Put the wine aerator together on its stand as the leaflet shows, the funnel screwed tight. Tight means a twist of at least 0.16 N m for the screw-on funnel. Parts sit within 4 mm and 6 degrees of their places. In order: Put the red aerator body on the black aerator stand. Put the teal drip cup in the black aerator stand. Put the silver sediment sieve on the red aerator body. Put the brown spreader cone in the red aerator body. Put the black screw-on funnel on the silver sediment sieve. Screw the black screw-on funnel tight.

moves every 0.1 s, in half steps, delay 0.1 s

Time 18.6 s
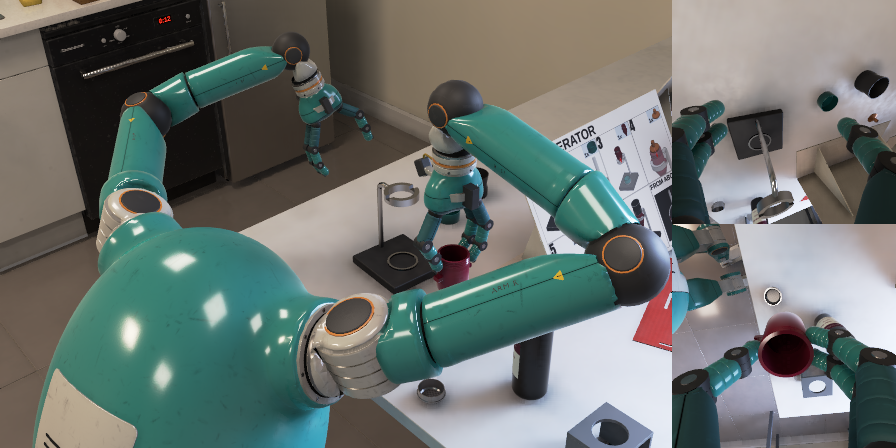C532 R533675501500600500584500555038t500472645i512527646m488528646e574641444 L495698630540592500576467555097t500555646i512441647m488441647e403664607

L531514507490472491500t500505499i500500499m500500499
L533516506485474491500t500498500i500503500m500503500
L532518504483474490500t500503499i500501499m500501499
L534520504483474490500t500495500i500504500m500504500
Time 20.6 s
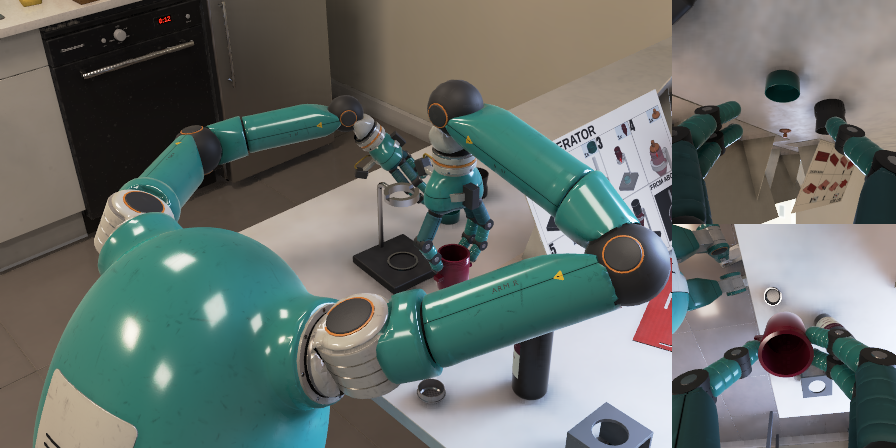C532 R533675501500600500584500555038t500472645i512527646m488528646e574641445 L534721632567575504494500600078t500548646i512453647m488453647e424682607

hold
hold
L504502500
L509506501498500501500t500499500
L515512500t500495500i500503500m500503500
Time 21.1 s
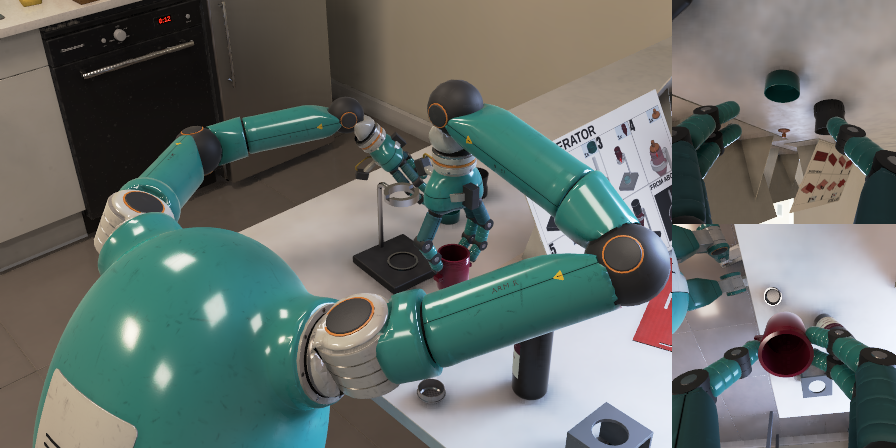C532 R533675501500600500584500555038t500472645i512527646m488528646e574641444 L535721632567574505494500600079t500549646i512452647m488452647e424682607

L522520500499500503500t500497500
L526528500500500504500t500492500i500506500m500506500
L530534499500500504500t500499500i500503500m500503500
L530540501500500504500t500495500i500506500m500506500
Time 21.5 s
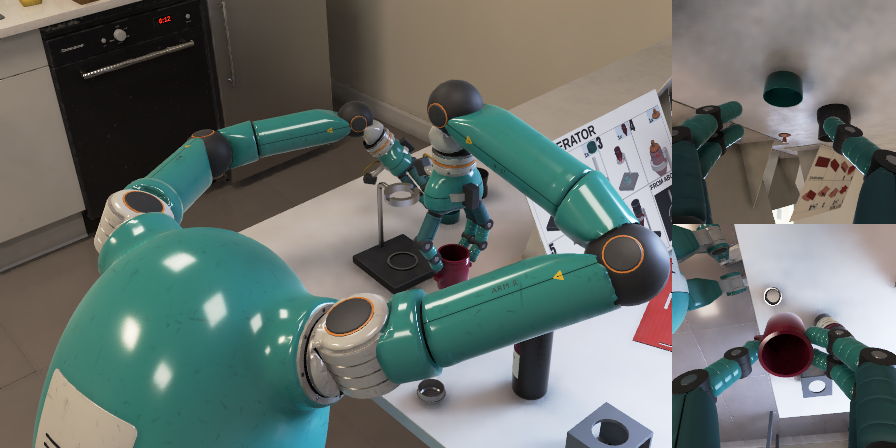C532 R533675501500600500584500555038t500472645i512527646m488528646e574641445 L540726632565576503494501600069t500543646i512456647m488456647e432684605

L526540500500500504500t500492499i500508499m500508499
L520536501t500498500i500502500m500502500
L513530501t500502500i500498500m500498500
L507522501
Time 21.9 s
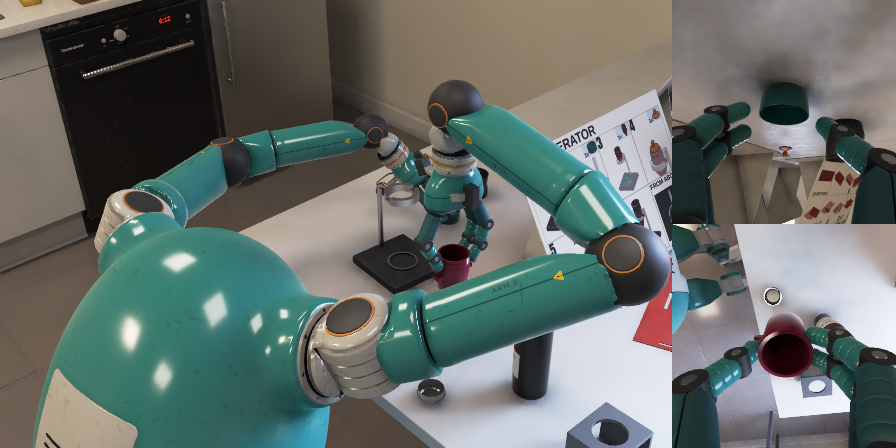C532 R533675501500600500584500555038t500472645i512527646m488528646e574641445 L545734632563578503494501600058t500538645i512462646m488462646e438687603

L504512500i500498500m500498500
L500506500
L500502500
hold
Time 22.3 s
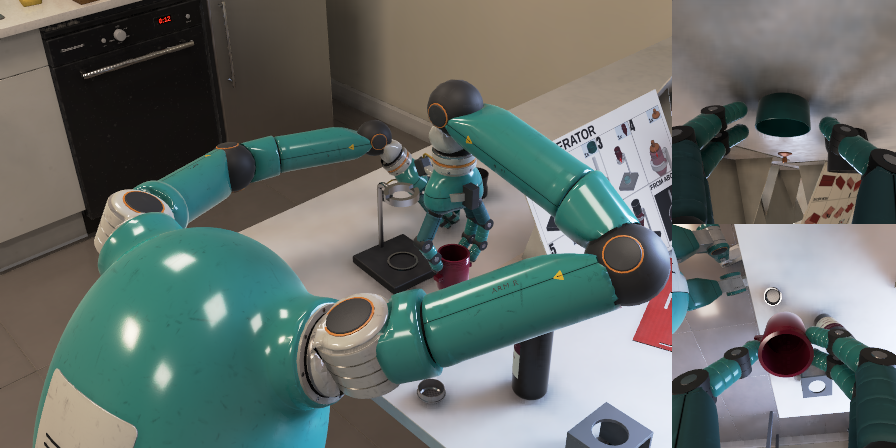C532 R533675501500600500584500555038t500472645i512527646m488528646e574641445 L546737632563578503494501600065t500541645i512459647m488459647e440689602

hold
L502500499t500496500i500504500m500504500
L502502499t500497500i500502500m500502500
Lt500497500i500503500m500503500
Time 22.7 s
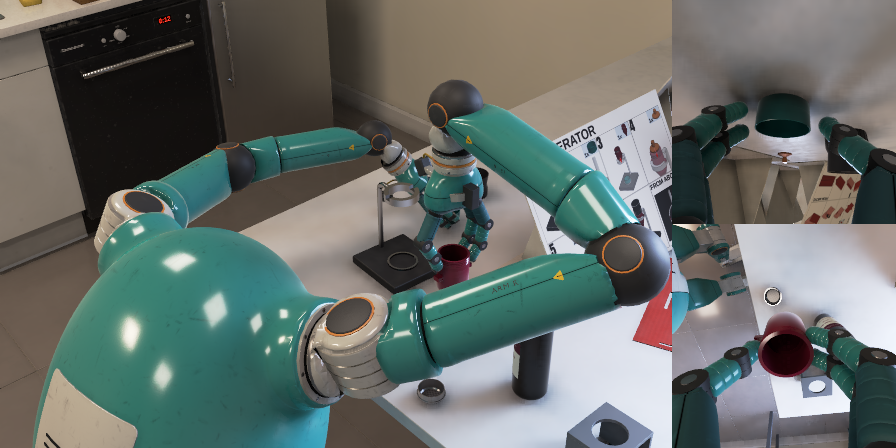C532 R533675501500600500584500555038t500472645i512527646m488528646e574641444 L546737632563578503494501600062t500540646i512461647m488461647e440689602

Lt500495500i500505500m500505500
Lt500495500
Lt500495500i500505500m500505500
Lt500495500i500505500m500505500
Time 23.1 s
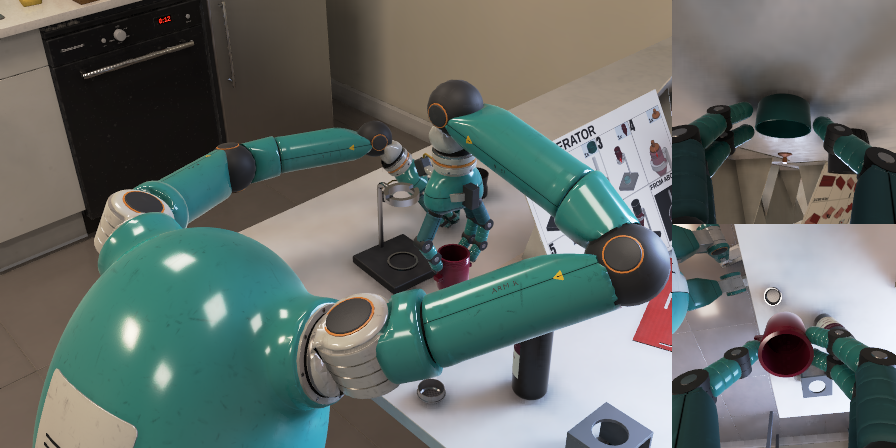C532 R533675501500600500584500555038t500472645i512527646m488528646e574641444 L546737632563578503494501600053t500535646i512465647m488465647e440689602

Lt500495500i500505500m500505500
Lt500495500i500505500m500505500
Lt500499500i500505500m500501500
Lt500498500i500501500m500501500
Lt500494498i500503499m500504499
Lt500490498i500505499m500507499
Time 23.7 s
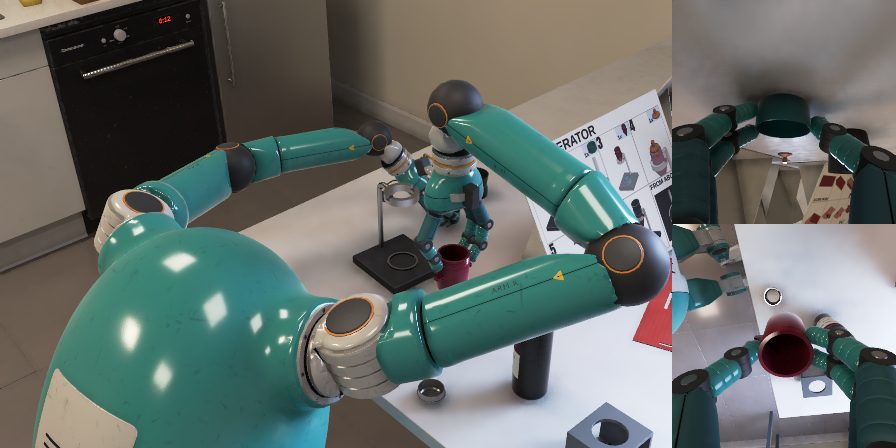C532 R533675501500600500584500555038t500472645i512527646m488528646e574641444 L546737632563578503494501600045t500531646i512469647m488469647e440689602

Li500507499
Lt500491498m500508499
Li500508499
hold
Lm500508498
hold
L500496500
L501488502
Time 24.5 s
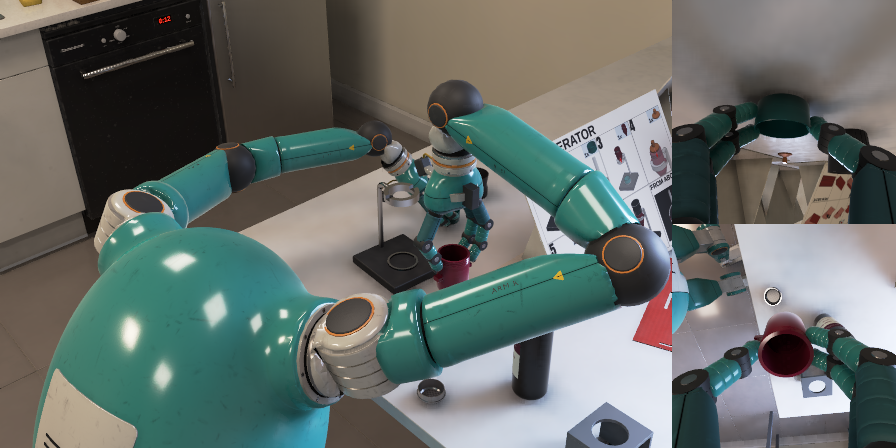C532 R533675501500600500584500555038t500472645i512527646m488528646e574641444 L546737632563578503494501600043t500530645i512469647m488470647e440689602

L501474502
L498464501
L497450499
L497440499
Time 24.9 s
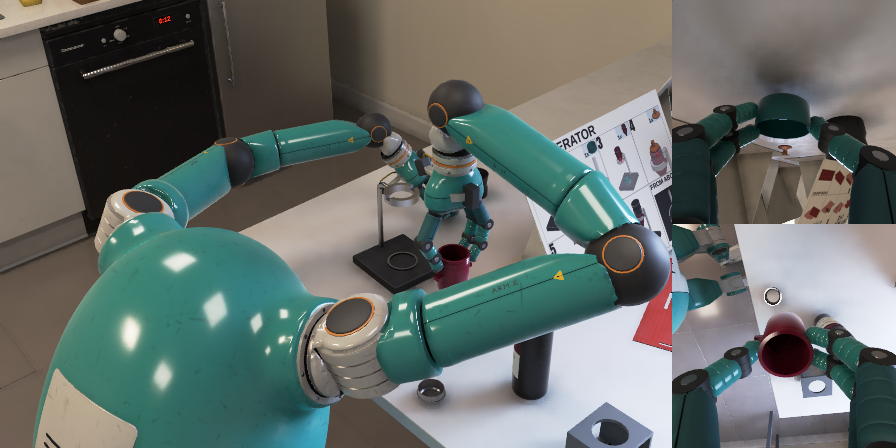C532 R533675501500600500584500555038t500472645i512527646m488528646e574641444 L546731632563578503494501600043t500530645i512469647m488470647e439686602

L497436499
L497436499
L496434500
L495432498501498502500
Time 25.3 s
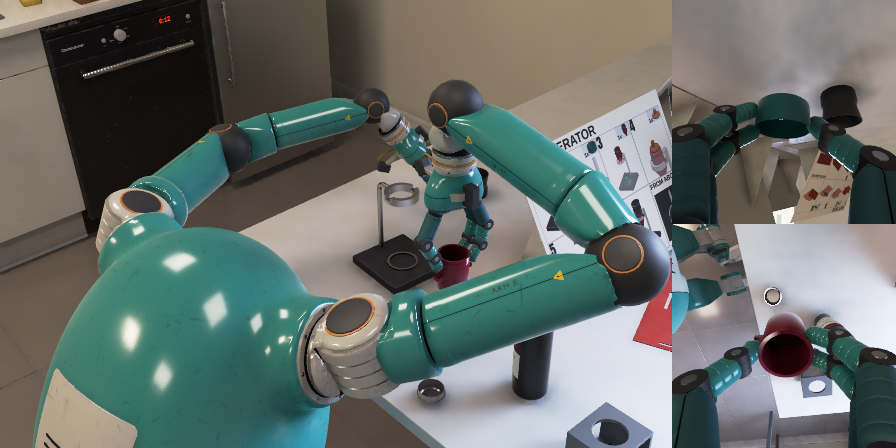C532 R533675501500600500584500555038t500472645i512527646m488528646e574641444 L545717632563578503494501600043t500530645i512469647m488470647e439680603

Ri500486497m500483495 L492432497
L491432493
L490436491
L489442489500498500500
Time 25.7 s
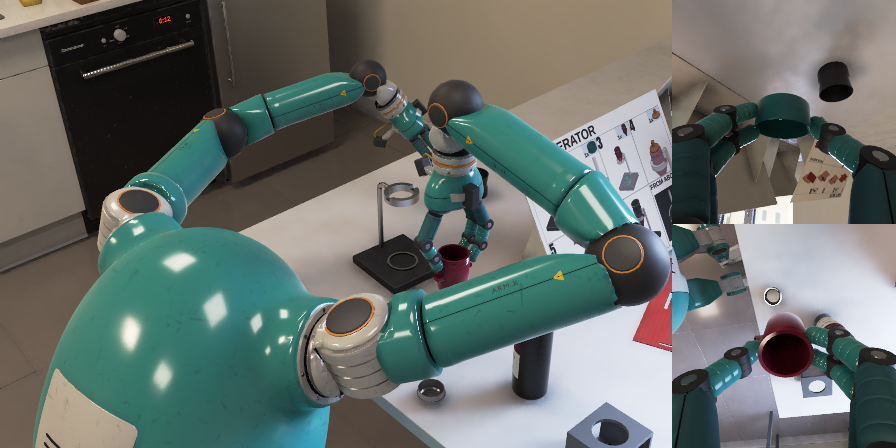C532 R533675501500600500584500555038t500472645i512527647m488528646e574641444 L543702631562578504493500600043t500530645i512469647m488470647e438672604

L486452486e481470506
Re501504502 L484460481500496500500
L477466470500494500500
L473460459501494497500
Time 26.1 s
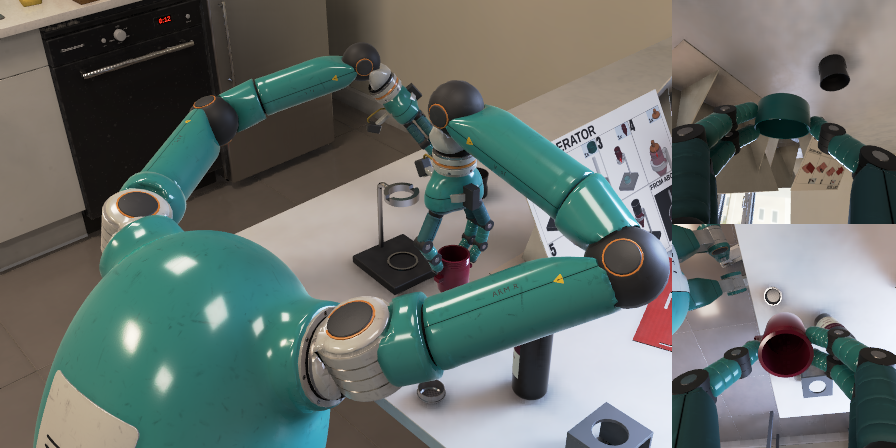C532 R533675502500600500584500555038t500472645i512527647m488528646e574641445 L539690626563577507489500599043t500530645i512469647m488470647e432663605

L465482451498492501500
L463478446498492501500
L462482444500492500500
L462488444500494500500
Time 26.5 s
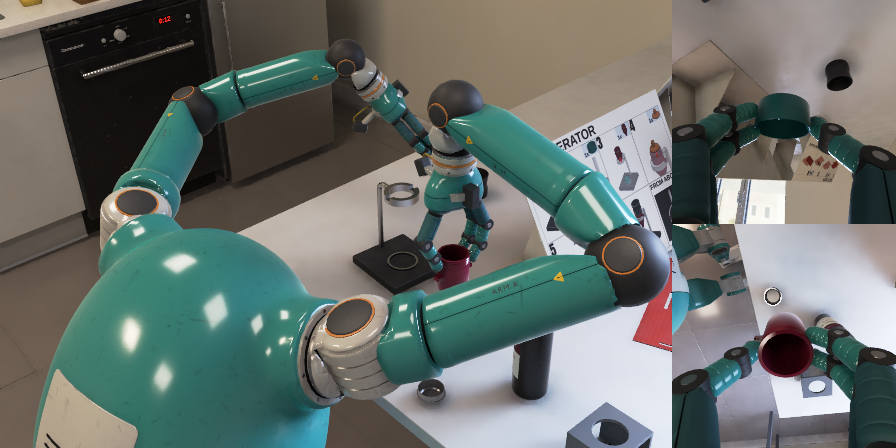C532 R533675501500600500584500555038t500472645i512527647m488528646e574641445 L532687616562578510484500599043t500530645i512469647m488470647e425661606

L462496444498494501500
L463500446498494501500
L464500443500494500500
L463500441500494500500
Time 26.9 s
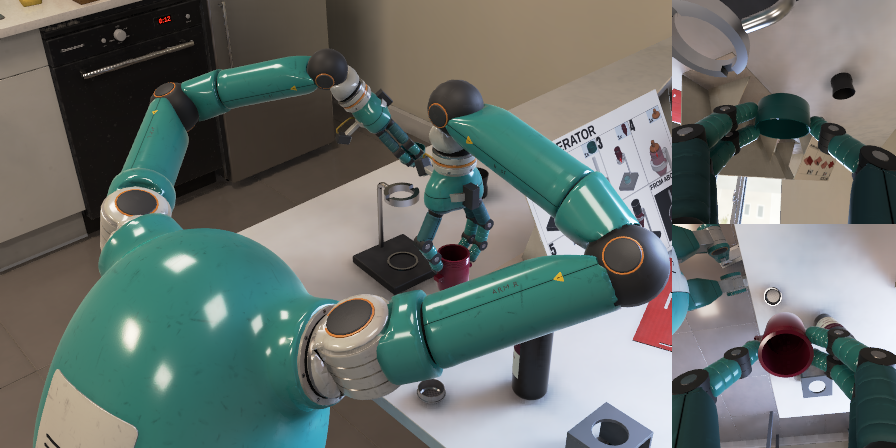C532 R533675501500600500584500555038t500472645i512527647m488528646e574641445 L524686604562577513479500598043t500530645i512469647m488470647e417659607

L463500440498494501500
L463500441499494503500
L464500443501494502500
L468500446500494500500
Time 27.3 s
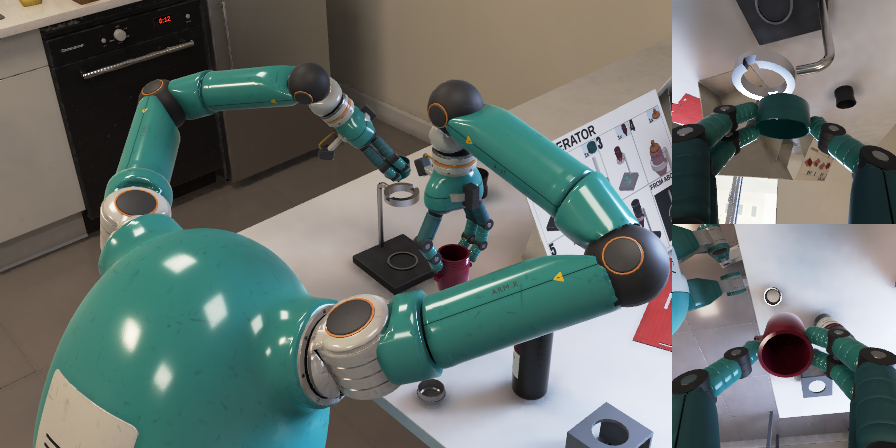C532 R533675501500600500584500555038t500472645i512527647m488528646e574641445 L516686591561578517474500597043t500530645i512469647m488470647e412657607

L467502451498494501500
L467504455498492501500
L468508459500492500500
L469518465500490500500
